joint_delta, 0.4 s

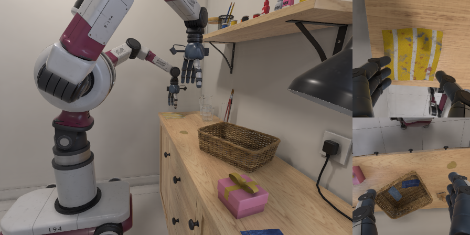R joints 161 12 45 92 149 74 136, 532 -81 312, 0 0 -100, 0 100 0, 126, tips 0 -75 145, 23 74 147, 0 74 147, -23 74 147. L joints 144 50 17 80 -53 -61 93, 583 508 84, 0 0 -100, 0 -100 0, 82, tips 0 55 145, 23 -45 147, 0 -45 147, -23 -45 147. Torso joints 150. Camera 289 -844 391, 22 93 -28, 98 -22 3

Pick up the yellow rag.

L475498500498502524499487t500492500i500504499m500504499r500504499
